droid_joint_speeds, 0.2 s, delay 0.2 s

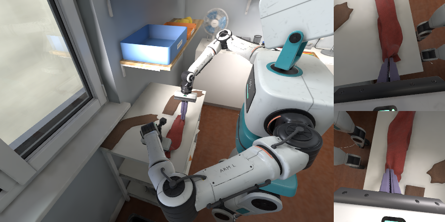R joints 97 46 -125 105 -79 46 -43, 427 -160 824, -1 31 -95, 100 5 0, 2. L joints 79 42 -99 96 -86 60 -41, 462 121 826, -2 -33 -94, -100 3 1, 4. Torso joints 379. Base. Camera 254 578 1545, 27 -70 -66, -94 -34 -2

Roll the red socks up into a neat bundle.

[0.00, 0.00, 0.00, 0.00, 0.00, 0.00, 0.00, 1.00, -0.01, -0.01, 0.00, -0.01, -0.01, -0.01, 0.00, 0.95, 0.000, 0.000, 0.000, 0.00]
